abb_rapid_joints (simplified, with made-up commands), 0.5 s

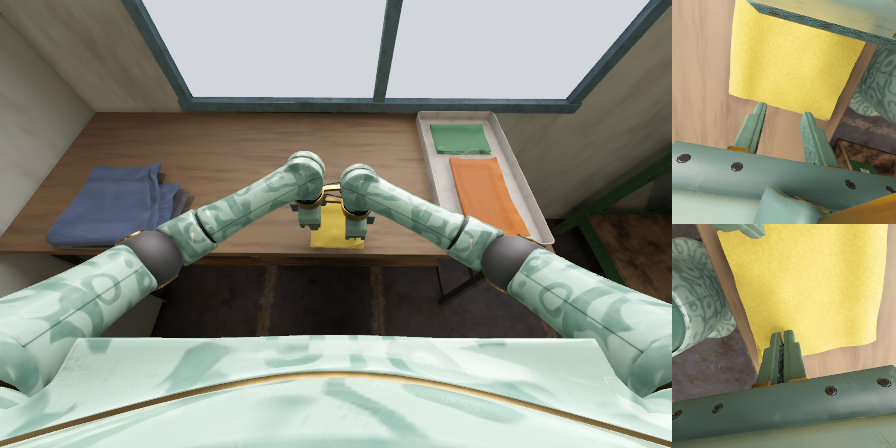R joints 44 12 -65 82 73 -107 2, 435 -43 809, 4 2 -100, 100 0 4, 3. L joints 45 14 -63 86 70 -108 2, 462 58 836, 14 -2 -99, -99 0 -14, 40. Torso joints 388. Base. Head 0 60. Camera 116 0 1408, 50 0 -87, 0 -100 0
T_ROB_R: MoveAbsJ [44.2,12.1,-65.0,81.8,72.9,-107.4,2.4], v10, fine, tool0;
T_ROB_R: g_MoveTo 2.6;
T_ROB_L: MoveAbsJ [45.2,14.4,-62.5,85.8,70.1,-108.3,1.8], v10, fine, tool0;
T_ROB_L: g_MoveTo 39.6;
Set_torso [388.3];
Set_base [0.0,0.0,0.0];
Set_head [0.1,60.0];

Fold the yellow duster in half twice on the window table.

T_ROB_R: MoveAbsJ [42.6,13.7,-65.3,84.2,74.5,-108.5,3.6], v50, fine, tool0;
T_ROB_R: g_MoveTo 6.3;
